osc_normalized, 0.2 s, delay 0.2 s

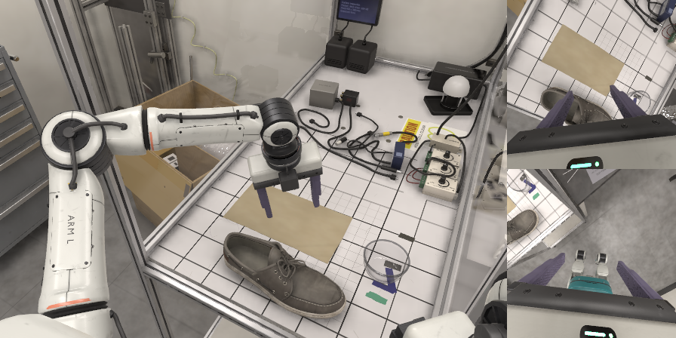R 371 35 337, 0 0 -100, 0 -100 0, 128. L 435 537 151, 20 16 -97, 97 -14 17, 90. Camera 214 -6 770, 19 73 -66, 96 -27 -2

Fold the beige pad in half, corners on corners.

[0.000, 0.000, 0.000, 0.000, 0.000, 0.000, -1.00, 0.056, 0.195, -0.177, 0.053, 0.067, -0.296, -0.41]
